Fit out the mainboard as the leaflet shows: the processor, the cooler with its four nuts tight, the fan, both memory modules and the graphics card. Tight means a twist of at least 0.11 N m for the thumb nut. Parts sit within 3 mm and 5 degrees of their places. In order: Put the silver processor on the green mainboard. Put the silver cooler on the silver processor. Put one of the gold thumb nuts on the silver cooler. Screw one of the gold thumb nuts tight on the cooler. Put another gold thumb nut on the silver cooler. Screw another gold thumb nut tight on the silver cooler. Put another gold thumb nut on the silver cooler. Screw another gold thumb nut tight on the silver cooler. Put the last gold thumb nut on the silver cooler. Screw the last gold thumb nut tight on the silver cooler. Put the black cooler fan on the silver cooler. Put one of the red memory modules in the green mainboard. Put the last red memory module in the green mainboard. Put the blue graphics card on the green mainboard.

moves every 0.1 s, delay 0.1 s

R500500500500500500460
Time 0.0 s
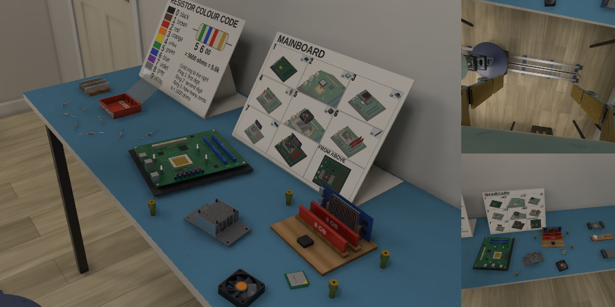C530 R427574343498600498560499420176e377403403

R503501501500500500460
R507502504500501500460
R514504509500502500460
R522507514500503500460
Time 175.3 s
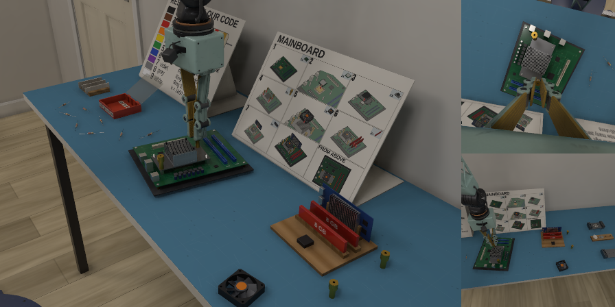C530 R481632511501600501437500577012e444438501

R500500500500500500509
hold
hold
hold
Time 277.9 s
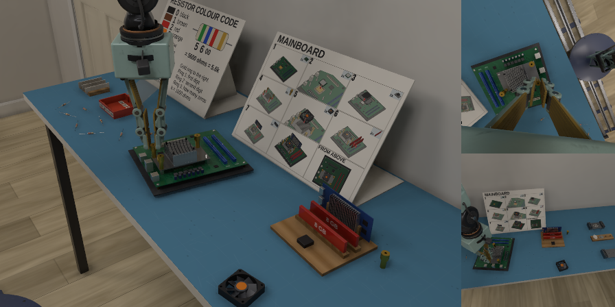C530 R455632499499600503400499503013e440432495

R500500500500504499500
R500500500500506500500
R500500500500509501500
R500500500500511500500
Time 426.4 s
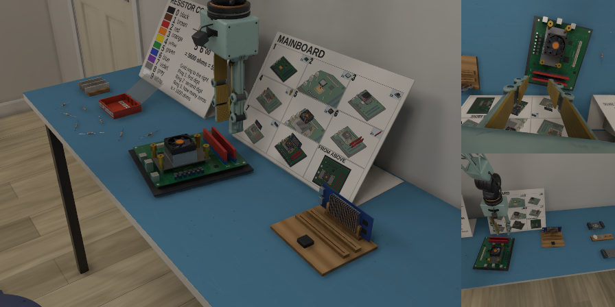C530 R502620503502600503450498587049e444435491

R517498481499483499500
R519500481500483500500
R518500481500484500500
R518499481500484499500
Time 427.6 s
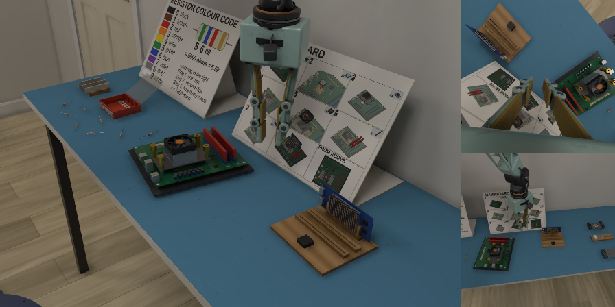C530 R523617479499600504405498532028e451442474

R516500482500484499500
R518499482500484499500
R517500482500484499500
R516499481499483499500
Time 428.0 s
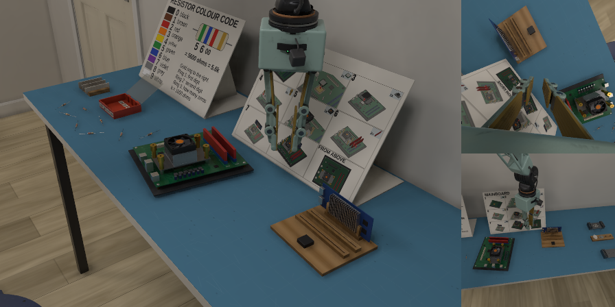C530 R530617471499600504400498508028e454445470

R516499479499483499500
R517500480500484499500
R517500481500484499500
R517498481500484499500
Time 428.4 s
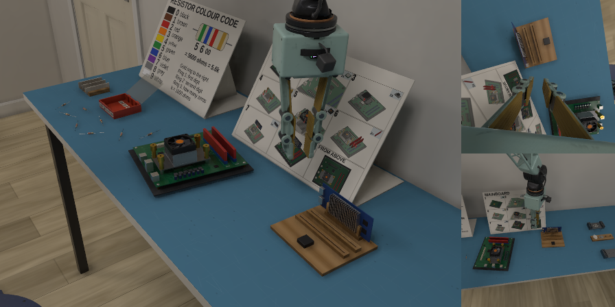C530 R536617463498600503401499484028e456449465

R517499482499484499500
R517500481499484499500
R517500481499484499500
R517498481500485499500
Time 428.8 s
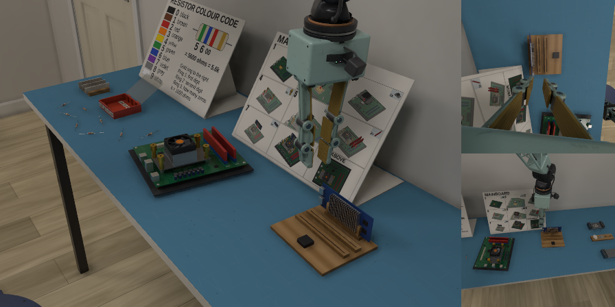C530 R543617455498600503408499461028e459453460

R517497482500491499500
R517499482
R517503481
R517507482
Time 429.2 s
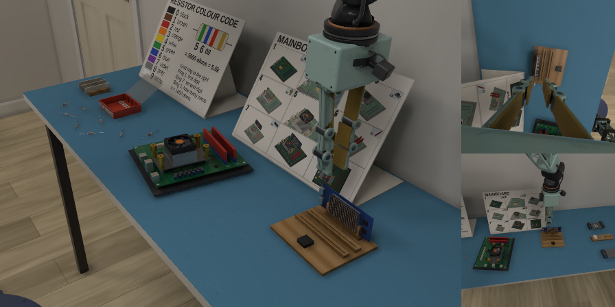C530 R550616447497600503414499448028e461458455

R513513487
R508519493
R503520496499500499500
R501518498
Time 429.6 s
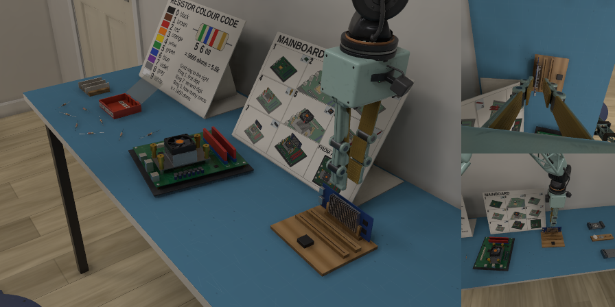C530 R556621441497600503414499448028e465465452

R500513500
R500509500
R500504500
hold
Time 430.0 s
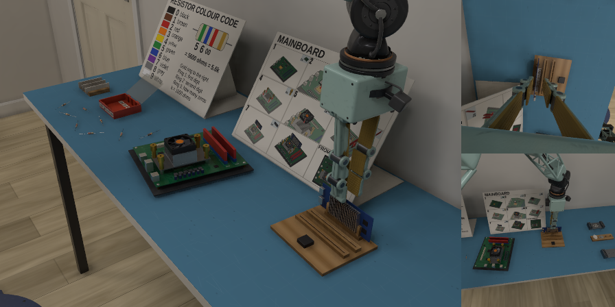C530 R556627441497600502414499448028e467469452

hold
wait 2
R500501500
R500502500
R500505500
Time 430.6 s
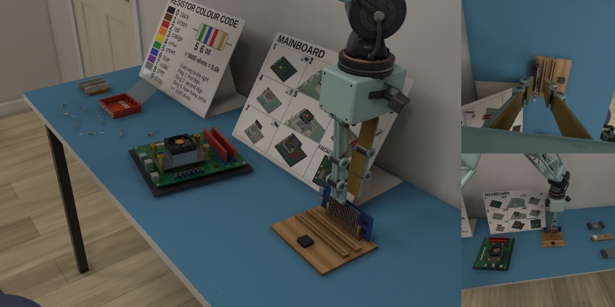C530 R556627440498600502414499448028e467469452

R500506499
R500507500
R499506500
R499506501
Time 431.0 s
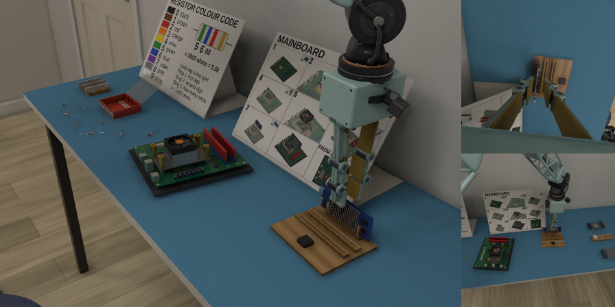C530 R556629440498600502414499448028e468470451

R500506500
R500506500
R500506500
R500505500
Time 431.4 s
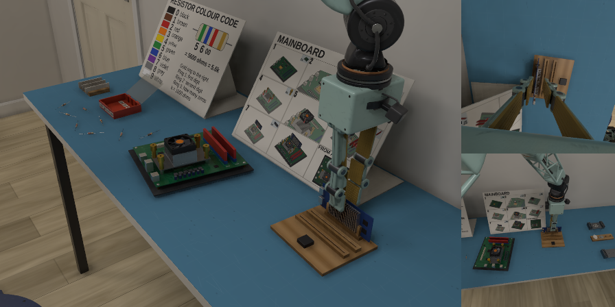C530 R556632441498600502414499448028e468472451

R501506500
R501506500
R502506499
R501505499
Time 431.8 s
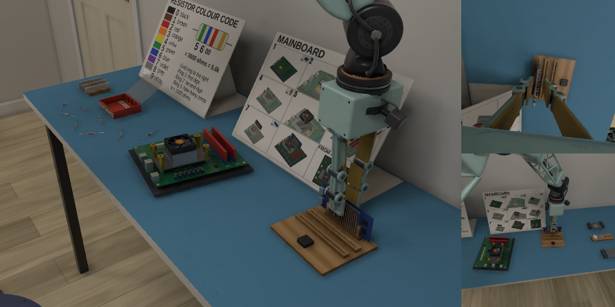C530 R556634441498600502414499448028e469474451

hold
R499502500
hold
hold
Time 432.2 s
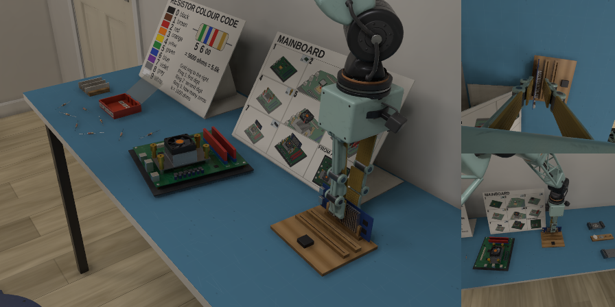C530 R556636440498600502414499448028e470475451

hold
R500499501500500500472
R501499501
hold
hold
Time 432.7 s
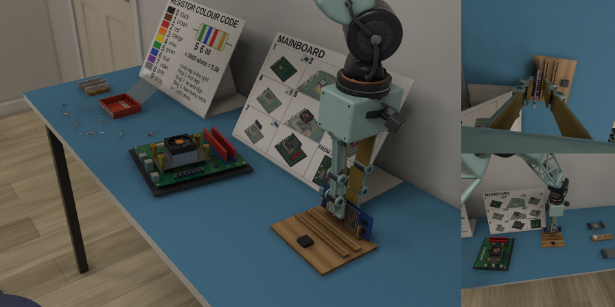C530 R556636441498600502414499448023e470474451

hold
hold
hold
R500497500
R499493499
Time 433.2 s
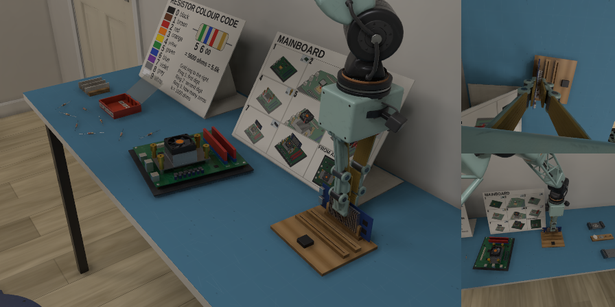C530 R556636441498600502414499448010e470475451

R500486499
R500480499
R500474500
R499469500
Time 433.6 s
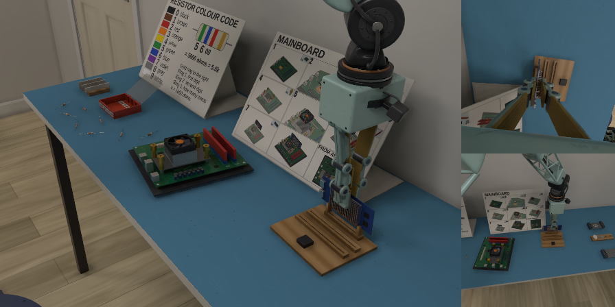C530 R556629440498600502414500448010e468471451

R499468500
R499468501
R496471505500499501500
R490474510500498501500
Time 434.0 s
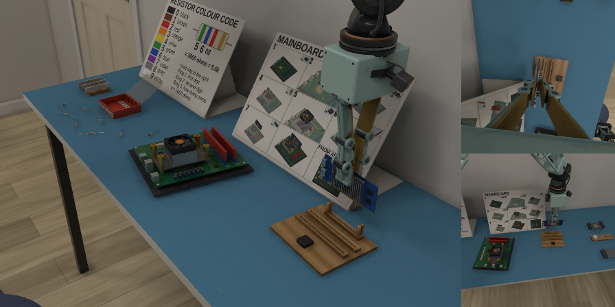C530 R556616440499600502414500448010e464463452

R483481515500494501500
R479488519500489501500
R476495521500487501500
R475497522500487501500
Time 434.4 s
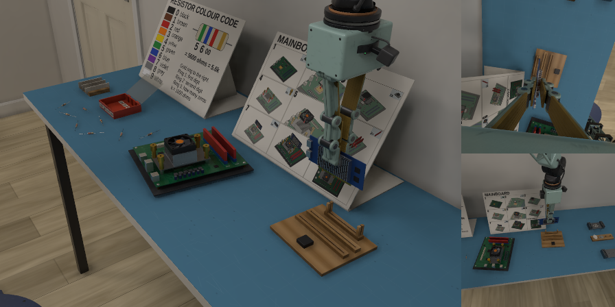C530 R549610447499600502421500439010e458453455

R474498521501487501500
R474499522501487502500
R475499521501487502500
R476499520500487501500
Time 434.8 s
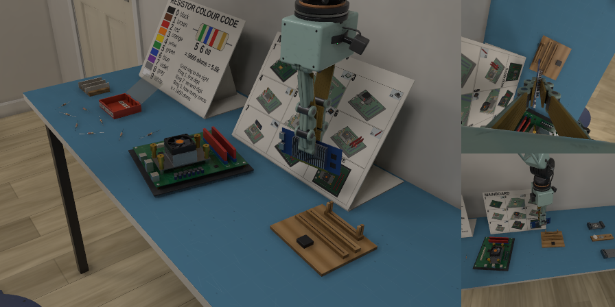C530 R538609456498600501434500425010e454445461

R476499520500487501500
R476499521500487501500
R475500522500487502500
R474500521501487502500
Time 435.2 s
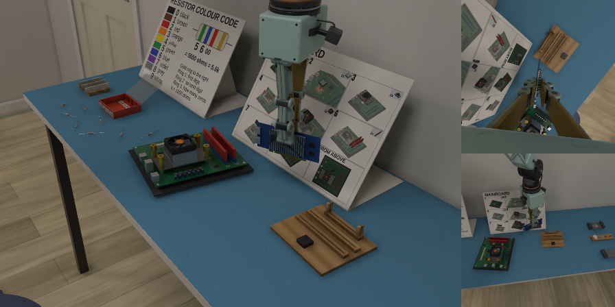C530 R528609464498600500449499414010e449439466

R473499521501487501500
R472498520501487501500
R473499519500487501500
R475500519500487502500
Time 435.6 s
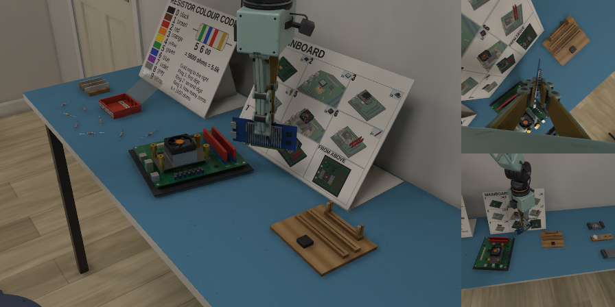C530 R517609473498600500466499406010e445434471

R476500519500487502500
R476501520501487501500
R476501521501487501500
R476500521500487501500
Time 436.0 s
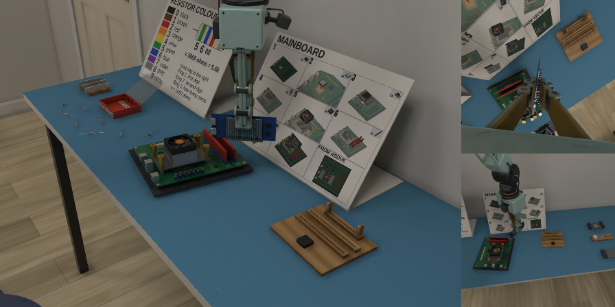C530 R507609481498600499485499401010e441430477

R476500520500487501500
R475501520500487501500
R475501520501487501500
R475500521501487501500
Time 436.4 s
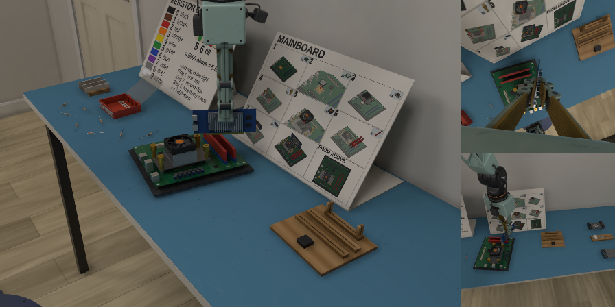C530 R497610489498600498504498400010e437426483

R475500519501487502500
R475500518500487502500
R475499519500487501500
R475498521501488501500
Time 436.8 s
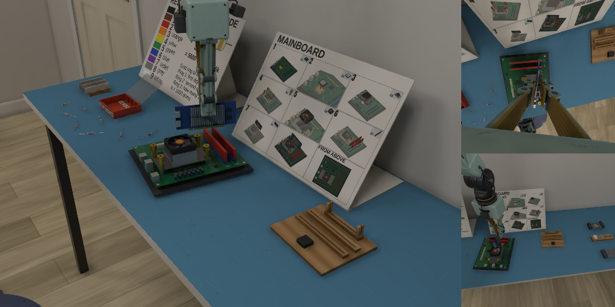C530 R487610497498600498523498403010e433423488

R475498522501488501500
R475500522501488501500
R475500521500491501500
R475499520
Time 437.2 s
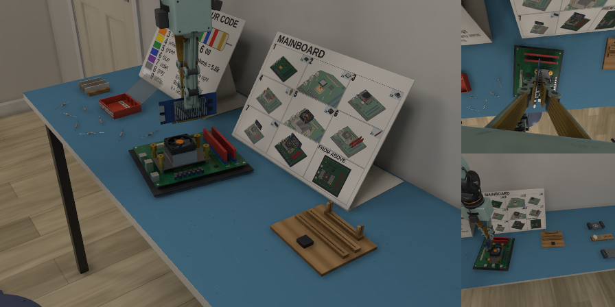C530 R477610507499600498540498408010e428420495

R475500520
R475503520501499501500
R478512517
R483521513
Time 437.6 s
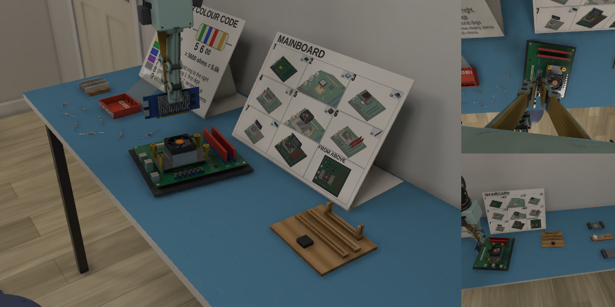C530 R466610515499600497542498409010e424418502

R491527506
R498529502
R501526500
R501523500
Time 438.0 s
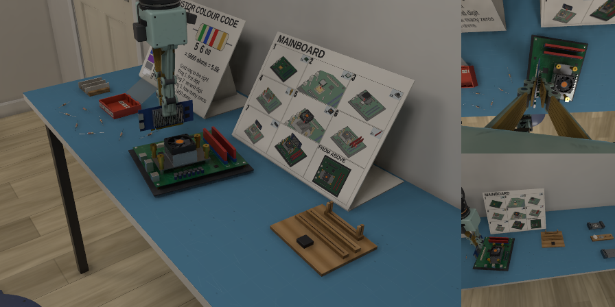C530 R463622517497600498542499409010e430425507

R501516500
R500511500
hold
hold
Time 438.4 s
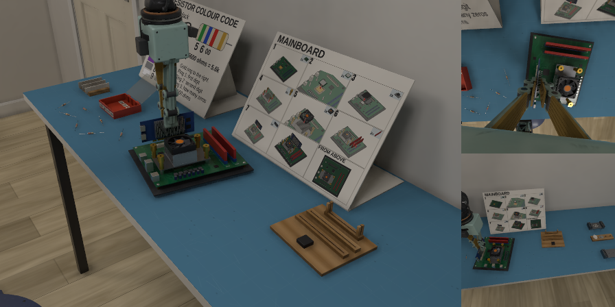C530 R463628517498600498542499409010e435431509

R500500500
hold
hold
hold
hold
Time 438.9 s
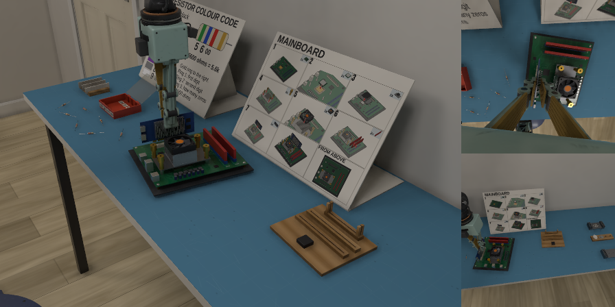C530 R463628517498600498542499409010e436431509

hold
R499500500
R499501501
R500501501499500500500
R500502501
R500502501499500500500
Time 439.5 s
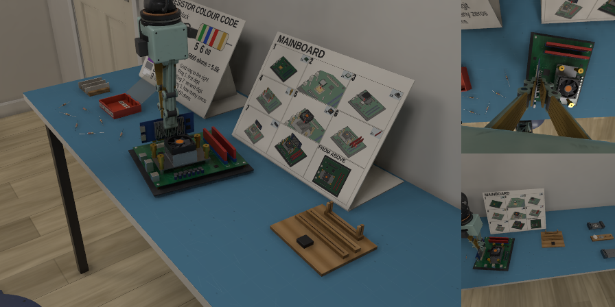C530 R463629518498600497542499409010e436431509

R500502501499500499500
R500501500
R500501500499501499500
R500501500
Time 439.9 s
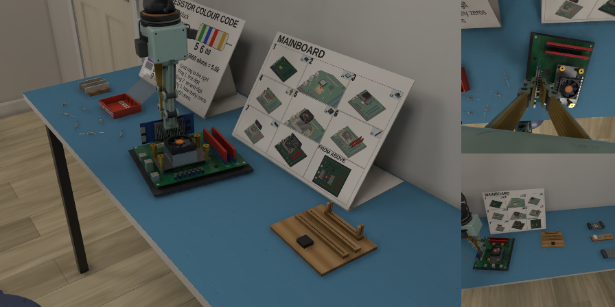C530 R463630518499600496542497409010e436432511

R500501500499500500500
hold
hold
hold
